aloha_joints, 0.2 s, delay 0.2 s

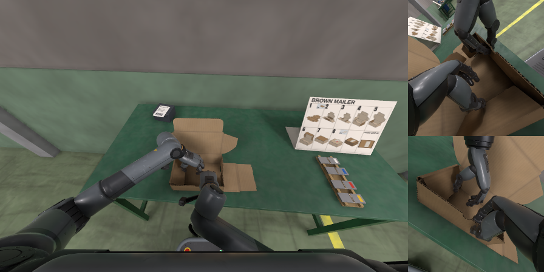R joints -6 19 -63 122 -31 -84 62, 357 -6 61, 3 0 -100, 100 -2 3, 0, tips 17 37 123, 24 50 124, 6 52 124, -13 52 121. L joints 22 38 -44 111 62 -73 -40, 446 62 41, 1 11 -99, 3 99 11, 45, tips 17 -16 124, 26 -77 125, 6 -78 125, -15 -78 121. Torso joints 765. Base. Head 0 49. Camera 127 -1 667, 66 0 -75, 0 -100 0
[0.377, 0.663, -0.760, 1.944, 1.080, -1.268, -0.694, 0.47, 0.017, -0.016, 0.124, 0.026, -0.077, 0.125, 0.006, -0.078, 0.125, -0.015, -0.078, 0.121, -0.111, 0.335, -1.091, 2.127, -0.541, -1.464, 1.089, 0.00, 0.017, 0.037, 0.123, 0.024, 0.050, 0.124, 0.006, 0.052, 0.124, -0.013, 0.052, 0.121, 0.765, 0.000, 0.000, 0.000, -0.002, 0.852]

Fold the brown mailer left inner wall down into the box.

[0.375, 0.661, -0.762, 1.938, 1.079, -1.263, -0.701, 0.73, 0.016, 0.002, 0.123, 0.027, -0.091, 0.125, 0.006, -0.091, 0.125, -0.016, -0.091, 0.121, -0.110, 0.334, -1.090, 2.116, -0.535, -1.460, 1.089, 0.00, 0.022, 0.065, 0.110, 0.022, 0.029, 0.112, 0.006, 0.050, 0.123, -0.013, 0.050, 0.120, 0.764, 0.000, 0.000, 0.000, -0.005, 0.854]
